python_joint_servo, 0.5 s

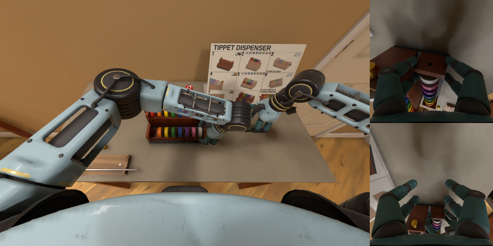R joints 69 82 -73 127 -92 77 44, 396 -275 105, 10 17 -98, -99 1 -10, 52, tips 18 -34 131, 19 34 131, -19 33 131, -19 -34 131. L joints 88 -12 -103 86 76 -95 102, 375 -90 57, 26 27 -93, -96 -1 -28, 52, tips 19 34 131, 19 -34 131, -19 -33 131, -19 33 131. Torso joints 709. Base. Head 0 58. Camera 122 -3 545, 53 0 -85, 0 -100 0
right.servo_j([1.209, 1.429, -1.280, 2.210, -1.600, 1.350, 0.771])
right.gripper.move(0.052)
right.move_thumb(0.018, -0.034, 0.131)
right.move_index(0.019, 0.034, 0.131)
right.move_middle(-0.019, 0.033, 0.131)
right.move_ring(-0.019, -0.034, 0.131)
left.servo_j([1.532, -0.218, -1.801, 1.496, 1.324, -1.662, 1.785])
left.gripper.move(0.052)
left.move_thumb(0.019, 0.034, 0.131)
left.move_index(0.019, -0.034, 0.131)
left.move_middle(-0.019, -0.033, 0.131)
left.move_ring(-0.019, 0.033, 0.131)
torso.move(0.709)
base.move(0.000, 0.000, 0.000)
head.move(0.001, 1.014)

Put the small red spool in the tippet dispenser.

right.gripper.move(0.053)
right.move_thumb(0.019, -0.034, 0.131)
right.move_index(0.019, 0.035, 0.130)
right.move_middle(-0.019, 0.034, 0.131)
left.servo_j([1.566, -0.204, -1.757, 1.528, 1.352, -1.702, 1.787])
left.move_middle(-0.019, -0.034, 0.131)
